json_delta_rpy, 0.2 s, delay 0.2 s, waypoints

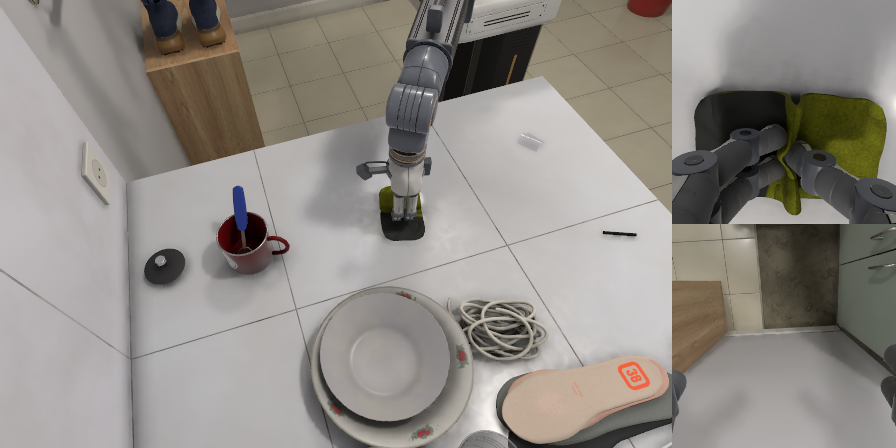R 668 46 257, 0 0 -100, 0 100 0, 126, tips 0 -75 146, 12 74 147, -12 74 147. L 375 617 19, 0 0 -100, -27 -96 0, 0, tips 0 9 146, 12 -6 147, -12 -6 147. Camera 599 1068 696, -12 -56 -82, -96 29 -6

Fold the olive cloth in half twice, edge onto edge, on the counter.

{"right": {"position": {"x": 0.3, "y": 0.5, "z": -0.1}, "rotation": {"roll": -0.1, "pitch": 0.0, "yaw": 0.0}}, "left": {"position": {"x": 1.7, "y": 4.8, "z": 16.3}, "rotation": {"roll": -0.1, "pitch": 0.0, "yaw": 0.0}, "thumb": {"thumb_x": 0.0, "thumb_y": -13.3, "thumb_z": -5.4}, "index": {"index_x": 0.0, "index_y": 9.4, "index_z": -4.3}, "middle": {"middle_x": 0.0, "middle_y": 9.3, "middle_z": -4.3}}}
